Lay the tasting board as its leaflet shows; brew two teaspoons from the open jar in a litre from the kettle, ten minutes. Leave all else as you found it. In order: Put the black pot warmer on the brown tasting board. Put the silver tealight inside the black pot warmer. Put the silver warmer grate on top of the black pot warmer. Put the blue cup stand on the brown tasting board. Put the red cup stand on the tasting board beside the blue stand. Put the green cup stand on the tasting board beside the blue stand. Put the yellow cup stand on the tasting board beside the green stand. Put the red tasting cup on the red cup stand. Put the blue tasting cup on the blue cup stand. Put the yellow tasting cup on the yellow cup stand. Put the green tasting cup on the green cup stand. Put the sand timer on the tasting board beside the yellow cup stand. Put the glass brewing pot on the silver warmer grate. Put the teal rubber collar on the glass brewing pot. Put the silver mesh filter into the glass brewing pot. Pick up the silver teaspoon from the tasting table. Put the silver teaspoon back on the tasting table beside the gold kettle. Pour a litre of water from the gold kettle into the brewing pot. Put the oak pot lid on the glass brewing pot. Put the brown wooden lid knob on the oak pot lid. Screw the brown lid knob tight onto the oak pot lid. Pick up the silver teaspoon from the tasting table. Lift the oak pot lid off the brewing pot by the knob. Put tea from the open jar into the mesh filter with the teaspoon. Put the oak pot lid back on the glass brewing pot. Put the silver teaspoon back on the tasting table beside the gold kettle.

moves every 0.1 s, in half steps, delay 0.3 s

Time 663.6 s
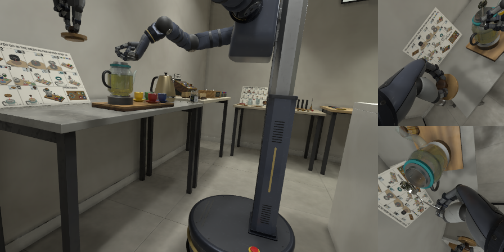C511 R423468482401504486504600503000t514542624i524553625m506554625r490543556l478542551e500442556 L407463424500600500571500429020t514471624i523437625m506435625r490457556l478459551e494436380

R498482508471500495500e501478535
R499482510472500496500e503478538
R497482511472500496500e505480537
R499484513471498495500e505486535
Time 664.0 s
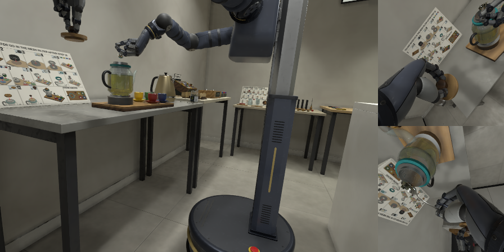C511 R422464483401505485508598480000t514542624i524553625m506554625r490543556l478542551e500440563 L407463424500600500571500429020t514471624i523437625m506435625r490457556l478459551e494436380

R500484514471498495500e506486536
R498484515471500495500e509500532
R498486515471500495500e511516529
R498488515471500495500e513522528
